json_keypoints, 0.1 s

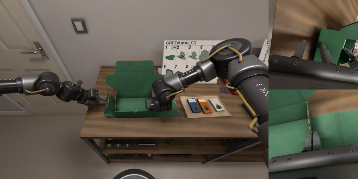R 536 -112 33, 57 4 -82, 6 -100 0, 2. L 536 202 66, 35 -47 -81, 3 -86 51, 43. Base. Head 0 49. Camera 127 1 627, 66 0 -75, 0 -100 0
{"right": {"points": [467.1, -116.5, 131.8, 535.1, -101.0, 33.5, 536.5, -123.4, 33.4]}, "left": {"points": [493.5, 258.7, 163.0, 536.5, 174.8, 82.2, 534.9, 228.9, 49.8]}, "base": [0.0, 0.0, 0.000], "head": [0.002, 0.849]}

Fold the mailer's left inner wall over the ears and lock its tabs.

{"right": {"points": [466.0, -115.2, 126.3, 535.7, -100.5, 29.3, 537.0, -120.8, 29.2]}, "left": {"points": [494.0, 258.0, 161.1, 537.1, 174.0, 80.6, 535.7, 228.3, 48.1]}, "base": [-0.1, 0.0, 0.000]}
